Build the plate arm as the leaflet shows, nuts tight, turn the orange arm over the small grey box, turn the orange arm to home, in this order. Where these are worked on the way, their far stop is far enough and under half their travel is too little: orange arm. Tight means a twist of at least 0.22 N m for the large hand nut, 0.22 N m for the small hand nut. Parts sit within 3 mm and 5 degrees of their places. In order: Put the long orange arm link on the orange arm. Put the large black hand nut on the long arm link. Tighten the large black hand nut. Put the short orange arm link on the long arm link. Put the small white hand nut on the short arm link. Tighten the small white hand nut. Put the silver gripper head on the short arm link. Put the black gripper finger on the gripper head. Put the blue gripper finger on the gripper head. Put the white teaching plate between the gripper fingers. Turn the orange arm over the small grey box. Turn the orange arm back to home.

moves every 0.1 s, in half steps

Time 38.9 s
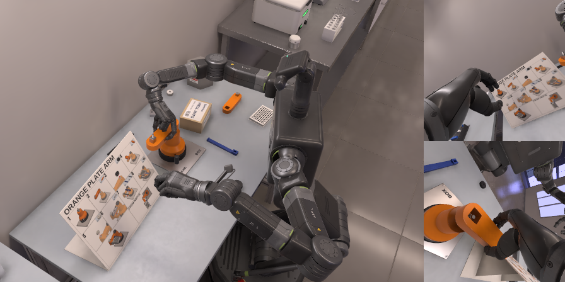C547 R468806544480592465587501451048t516513624i524576625m506576625r490543556l478541551e520766607 L480760440451585521578553467030t515476624i524431626m506431625r490460566l478460559e587752382

R506498501t501533492m499484495
R505496503
R503496506
R503496504
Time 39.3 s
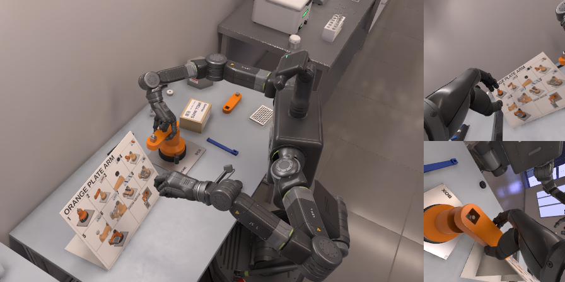C547 R468806544480592465587501451048t516513624i524576625m506576625r490543556l478541551e520767607 L480760439451585521578553467030t515476624i524431626m506431625r490460566l478460559e587752382

R501496503
hold
hold
R502496501
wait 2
R502500501503500499500
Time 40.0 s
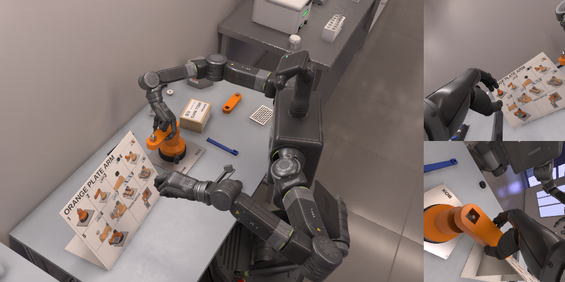C547 R468806544480592465587501451048t516513624i524576625m506576625r490543556l478541551e520767607 L480760440451585521578553467030t515476624i524431626m506431625r490460566l478460559e587752382

R502504501504500497500
R500508500506500497500t500533492i499484497
R499510502506500497500
R500510500e494494490
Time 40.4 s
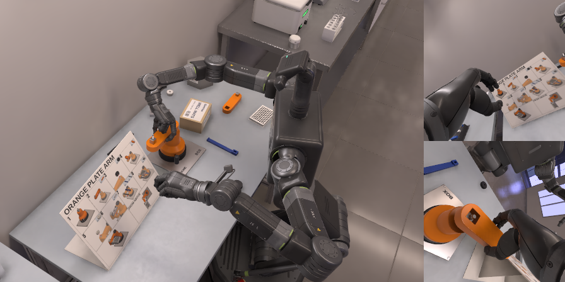C547 R468808544481593468587501451048t516513624i524576625m506576625r490543556l478541551e519767605 L480760439451585521578553467030t515476624i524431626m506431625r490460566l478460559e587752382

R501508498
R503506499
R503504502
R503504504
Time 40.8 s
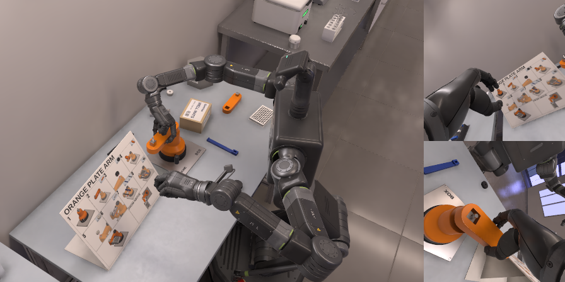C547 R468810543482594470587501451048t516513624i525576625m506576625r490543556l478541551e519767605 L480760440451585521578553467030t515476624i524431626m506431625r490460566l478460559e587752382

R503506504
R500506504
R500506504
R501506503
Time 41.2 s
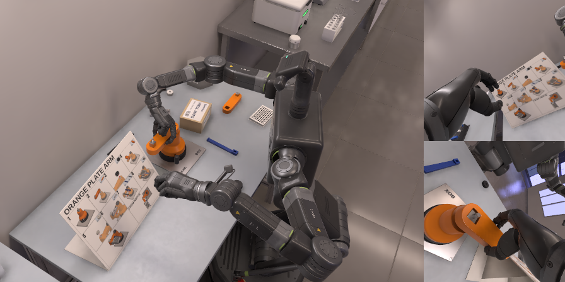C547 R468812544482594469587501451048t515514624i525577625m506576626r490543556l478541551e519767605 L480760439451585521578553467030t515476624i524431626m506431625r490460566l478460559e587752382

R502506501500498500500
R502504501
R502502501503498499500
hold
